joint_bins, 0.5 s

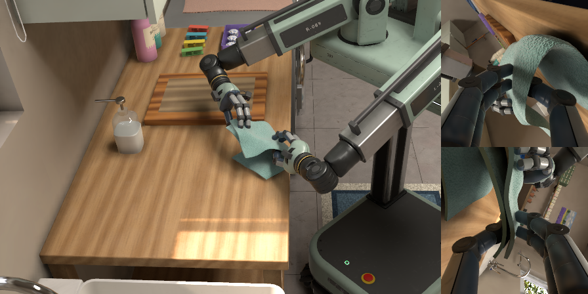R joints 32 70 74 71 -97 -135, 525 -199 107, 31 91 -26, -28 35 89, 4, tips 0 -14 147, 12 8 148, -12 7 147. L joints -6 66 114 73 -94 -153, 473 -110 66, -28 -93 -24, 63 1 -78, 3, tips 0 12 146, 12 -8 148, -12 -8 148. Torso joints 710. Camera 1302 800 1051, -45 -64 -62, -77 63 -9

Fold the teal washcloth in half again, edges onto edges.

128 128 127 126 128 141 0 128 128 128 128 128 128 128 128 128 128 128 126 127 130 129 0 128 128 128 128 128 128 128 128 128 128
